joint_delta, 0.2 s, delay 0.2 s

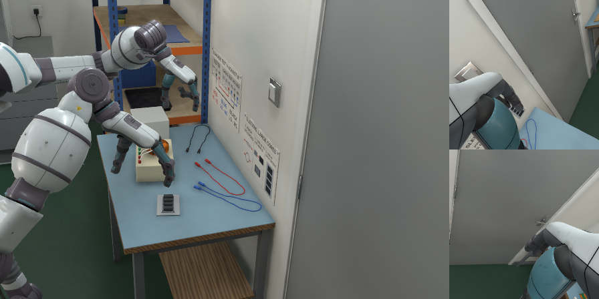R joints 79 32 -41 116 48 -113 53, 655 -111 1305, 0 0 -100, 100 0 0, 119, tips 21 -13 152, 30 130 154, 6 130 155. L joints 56 70 -21 121 67 -91 36, 588 402 1267, -1 -1 -100, -100 -1 1, 57, tips 22 -3 154, 22 -108 155, 8 -54 93. Torso joints 554. Base. Camera 1094 -1122 1974, -19 86 -48, 97 24 4

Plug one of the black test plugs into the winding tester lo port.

Rt500500500 L288666565482569719480476t501483485i502516481m500500500 B500500500
